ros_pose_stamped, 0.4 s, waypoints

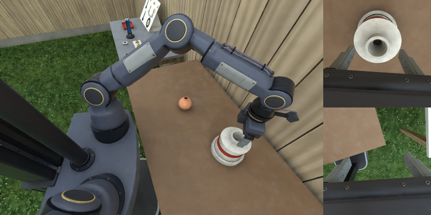R 375 -425 255, 0 0 -100, 0 -100 0, 110. L 586 30 177, 0 0 -100, -43 -90 0, 90. Base. Camera 265 -208 681, 4 61 -79, 100 -8 -2
right_pose: {position: {x: 0.3749, y: -0.4247, z: 0.2551}, orientation: {x: -1.000, y: 0.000, z: 0.001, w: 0.001}}
right_gripper: {position: 0.1100}
left_pose: {position: {x: 0.5858, y: 0.0305, z: 0.1768}, orientation: {x: -0.976, y: 0.219, z: 0.000, w: 0.001}}
left_gripper: {position: 0.0902}
base: {forward: 0.0000, left: 0.0000, turn_left: 0.000}

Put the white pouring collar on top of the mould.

right_pose: {position: {x: 0.3749, y: -0.4246, z: 0.2552}, orientation: {x: -1.000, y: 0.000, z: 0.000, w: 0.000}}
left_pose: {position: {x: 0.5511, y: 0.0539, z: 0.2223}, orientation: {x: -0.976, y: 0.219, z: 0.000, w: 0.000}}
left_gripper: {position: 0.0962}
base: {forward: 0.0002, left: 0.0000, turn_left: 0.000}
